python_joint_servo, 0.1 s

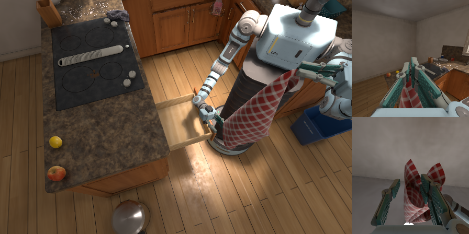R joints 9 13 66 131 -64 -127, 475 -133 1045, 60 74 30, -73 66 -18, 50. L joints 84 2 81 82 -88 165, 465 -5 1560, 18 -98 0, -98 -18 0, 2. Torso joints 472. Camera 923 -159 1970, -39 -20 -90, -45 89 0
right.servo_j([0.158, 0.222, 1.150, 2.284, -1.115, -2.215])
right.gripper.move(0.050)
left.servo_j([1.468, 0.029, 1.406, 1.428, -1.531, 2.877])
left.gripper.move(0.002)
torso.move(0.472)

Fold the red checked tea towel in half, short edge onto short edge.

right.servo_j([0.173, 0.163, 1.084, 2.365, -1.105, -2.364])
left.servo_j([1.468, 0.029, 1.405, 1.430, -1.531, 2.876])
left.gripper.move(0.000)
